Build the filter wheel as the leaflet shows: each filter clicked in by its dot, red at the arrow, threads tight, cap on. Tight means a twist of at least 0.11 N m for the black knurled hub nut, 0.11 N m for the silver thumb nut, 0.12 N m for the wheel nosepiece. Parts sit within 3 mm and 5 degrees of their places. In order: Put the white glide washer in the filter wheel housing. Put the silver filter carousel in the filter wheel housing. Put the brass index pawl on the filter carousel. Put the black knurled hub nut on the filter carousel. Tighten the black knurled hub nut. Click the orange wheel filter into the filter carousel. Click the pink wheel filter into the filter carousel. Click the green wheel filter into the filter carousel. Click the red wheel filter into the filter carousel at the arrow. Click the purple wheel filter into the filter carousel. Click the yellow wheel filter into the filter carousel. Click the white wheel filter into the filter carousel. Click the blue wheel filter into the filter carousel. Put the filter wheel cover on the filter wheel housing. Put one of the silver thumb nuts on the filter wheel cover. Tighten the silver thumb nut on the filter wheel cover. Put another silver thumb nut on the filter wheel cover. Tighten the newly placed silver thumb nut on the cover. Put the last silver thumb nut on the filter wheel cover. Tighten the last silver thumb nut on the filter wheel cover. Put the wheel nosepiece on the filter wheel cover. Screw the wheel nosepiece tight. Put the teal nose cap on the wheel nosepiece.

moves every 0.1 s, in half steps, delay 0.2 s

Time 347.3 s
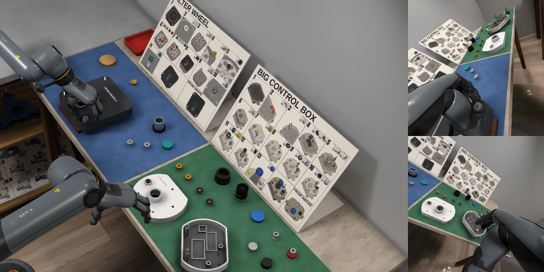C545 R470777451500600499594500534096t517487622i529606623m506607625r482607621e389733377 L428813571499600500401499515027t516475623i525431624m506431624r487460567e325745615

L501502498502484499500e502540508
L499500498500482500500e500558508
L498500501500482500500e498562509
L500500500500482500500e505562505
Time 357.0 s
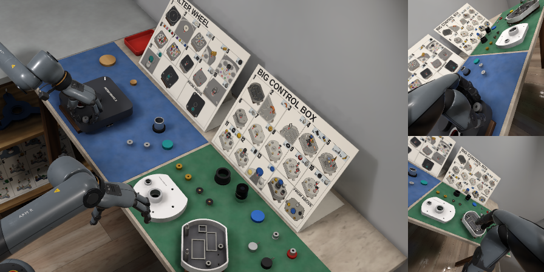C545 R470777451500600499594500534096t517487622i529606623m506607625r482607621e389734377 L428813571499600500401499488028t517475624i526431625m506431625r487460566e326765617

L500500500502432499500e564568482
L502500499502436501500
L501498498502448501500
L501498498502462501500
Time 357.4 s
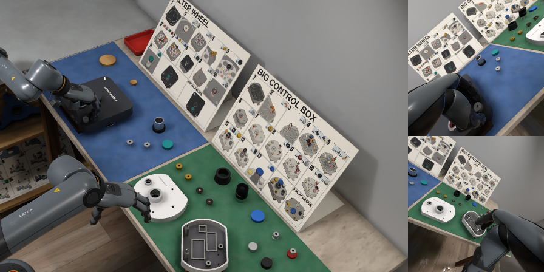C545 R470777452501600499594500534096t517487622i529606623m506607625r482607621e389734377 L428813571500600499415499447028t517475624i526431625m506431625r487460566e335785614

L499500498500480500500
L500500500500492500500
hold
hold
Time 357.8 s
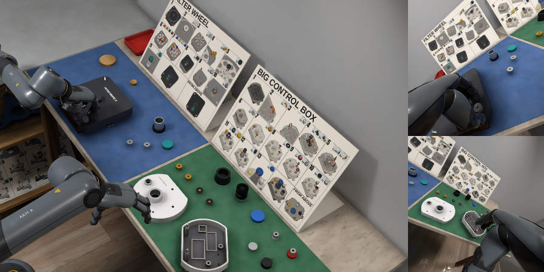C545 R470777451500600499594500534096t517487622i529606623m506607625r482607621e389734377 L428813571500600499431499428028t517475624i526431625m506431625r487460566e344789612

Lt500499500m500501500
Lt500494500i499506500m500506500
Li499511500m500511500
Lt500495500i499508500m500505500
Lt500495500i499506500m500505500
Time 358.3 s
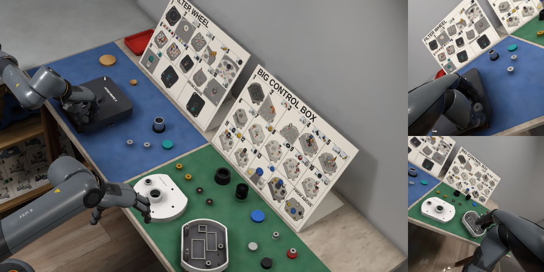C545 R470777452500600499594500534096t517487622i529606623m506607625r482607621e389734377 L428813571499600499431499428021t517472624i525434625m506435625r487460566e345790611

Lt500499499i500502499m500501499
Lt501491497i500506498m500504498r500499499
Lt502485495i499509497m500507497r500500497
Lt502487496i499508497m500506498
L500498500500508500500t502487496r500500497
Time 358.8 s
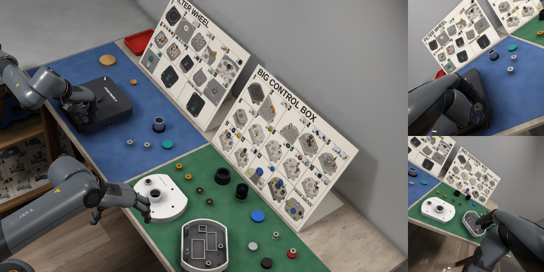C545 R470777452500600499594500534096t517487622i529606623m506607625r482607621e389734377 L429813571499600499431499428013t516469623i525439625m506440624r487460565e345790611

L500498500500520500500r500500497
L498498501500536500500r500500497
L498498501500554500500i499508498r500500497
L500500500500570500500t501486496i499509498r500500497
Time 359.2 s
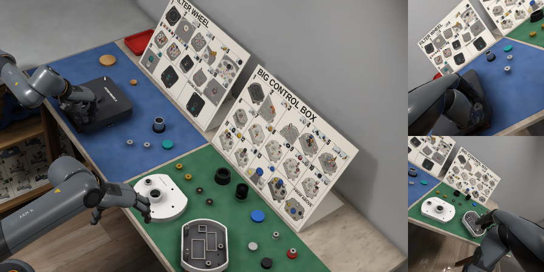C545 R470777452500600499594500534096t517487622i529606623m506607625r482607621e389734377 L428813571499600499424499435011t517468623i525439625m506441624r487460561e343789612

L500500500500582500500t501485495i499510497m500506497r500499498e429452514
L498500501500588500500t501483494i499511496m500507497r500499498
L498500501498590499500t502482494r500499499
L499500502498592499500i499512496r500499499
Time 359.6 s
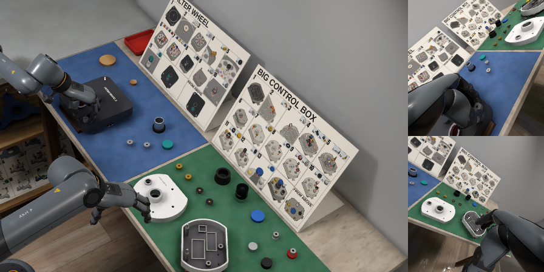C545 R470777452501600499594500534096t517487622i529606623m506607625r482607621e389734377 L428813571498600501401498484011t517468623i525439625m506442624r487459558e330781615

L501500502498590501500r500499499
L501500502500590500500
L501500502500592500500e543526498
L501500502498592501500
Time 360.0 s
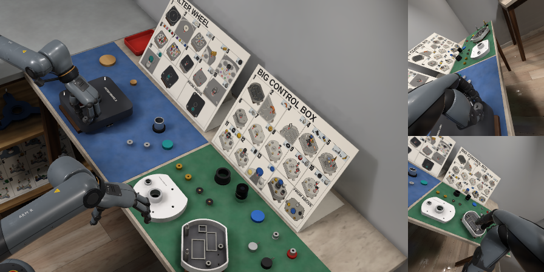C545 R470777451501600499594500534096t517487622i529606623m506607625r482607621e389734377 L429813571499600501413498549011t517467623i525439625m506442624r487458557e325774616

L501500502498592501500
L500500500500592500500
L500500500501592502500
L501500502501592502500
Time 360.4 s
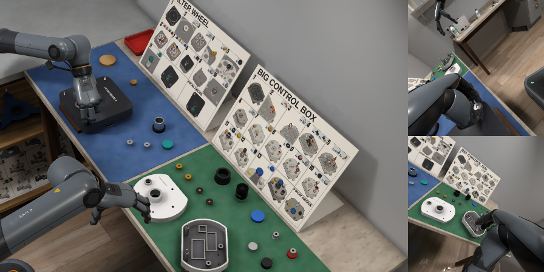C545 R470777451501600499594500534096t517487622i529606623m506607625r482607621e389733377 L429813572501600501463499593010t517467623i525438625m506442624r487458556e336780615

L500500500501592502500
L500500500501592502500e579472484
L500500500502592501500e570440489
L500500500502588499500e561432487
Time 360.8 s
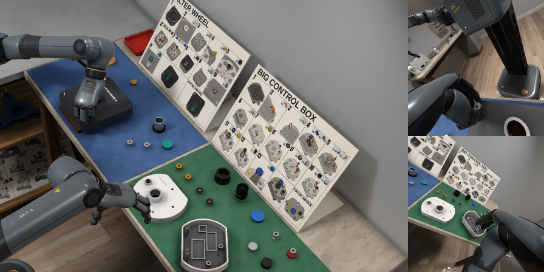C545 R470777451501600499594500534096t517487622i529606623m506607625r482607621e389733377 L429813571501600500532499595010t517467623i525439625m506442624r487458556e354783611

L500502500500588500500e554432485
L500500500500582500500e547438483
L500500500500572500500e535446484
L500502500500554500500e524460489
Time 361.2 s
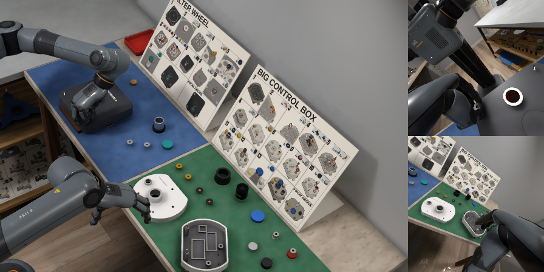C545 R470777451500600499594500534096t517487622i529606623m506607625r482607621e389734377 L430813571501600500584499555010t517467623i525439625m506442624r487458556e368770608

L498500501500536500500t501485495i499511496m500506497r500499500e516472491
L499500502500522500500t501489497i499509497m500504498e509482495
hold
hold
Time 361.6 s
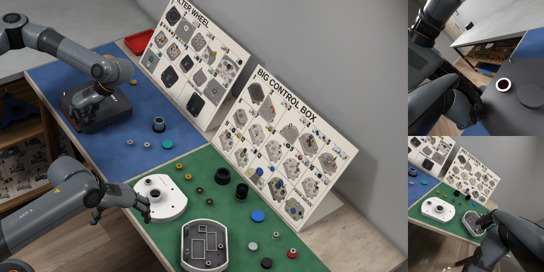C545 R470777451500600499594500534096t517487622i529606623m506607625r482607621e389734377 L430813571501600500598500521011t516468623i525439625m506442624r486457556e374760605

Lt501486496i499510497m500505498
Lt502484495
Lt501493498i500505499m500503499
Lt500501500i500499500m500500499
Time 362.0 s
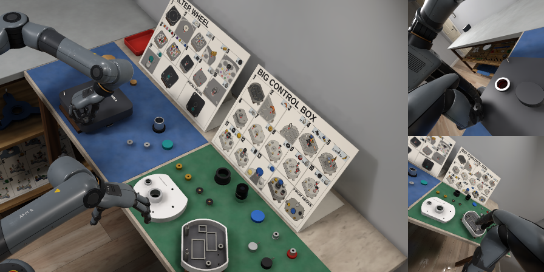C545 R470777451500600499594500534096t517487622i529606623m506607625r482607621e389733377 L430813571501600500598499519011t516468623i525439625m506441624r486457556e374759605

Lm500499500
Lt500502500i500498500m500498500
Lt500502500i500498500m500498500
L500502500t501503500i500497500m500497500
Lt501505500i501494500m500492500r500502504
Lm500491500r500501505
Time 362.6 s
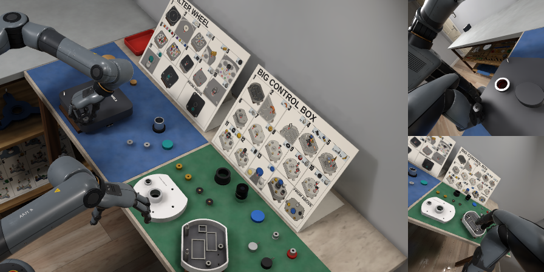C545 R470777452501600499594500534096t517487622i529606623m506607625r482607621e389733377 L430813571501600500598499519017t516471623i525436625m506438624r486457556e374759605

Lm500495500r500501505
Lr500501505
L500498500500492500500r500501505e498490501
L500498500500480500500r500501504e495488504
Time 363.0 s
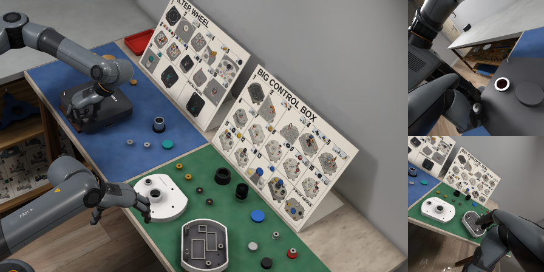C545 R470777452501600499594500534096t517487622i529606623m506607625r482607621e389733377 L430814571501600500598499519028t517475623i526431625m506430624r487459562e374760605

L500498500500464500500e490490507
L500500500500448500500
L498500501500432500500
L498498501500418500500
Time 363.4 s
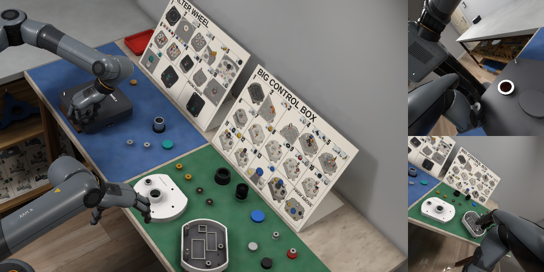C545 R470777451500600499594500534096t517487622i529606623m506607625r482607621e389733377 L430814571501600500592499538028t517476623i526431625m506431624r487460566e373758606

L498500501499412498500e441486527
Re500502500 L498500501499408498500e433482527
L500498500498408501500e430482526
Re500494500 L498498501498410501500
